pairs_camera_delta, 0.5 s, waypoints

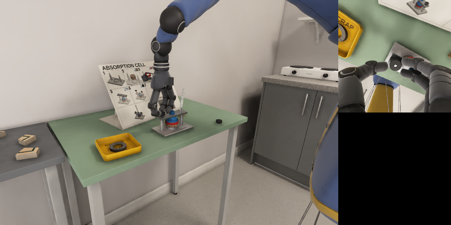R -31 5 818, -1 94 33, 45 -29 84, 29, tips 0 -27 158, 15 25 161, -15 25 160. Base. Camera 359, 1 -94 -33

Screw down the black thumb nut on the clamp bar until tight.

position x=+2 y=+1 z=+0 rotation rx=+0.4 ry=-54.7 rz=-19.1 grip=-2 thumb thumb_x=+0 thumb_y=+3 thumb_z=+0 index index_x=+0 index_y=-3 index_z=-1 middle middle_x=+0 middle_y=-3 middle_z=+0 | base forward=+0 left=+0 turn_left=+0.0
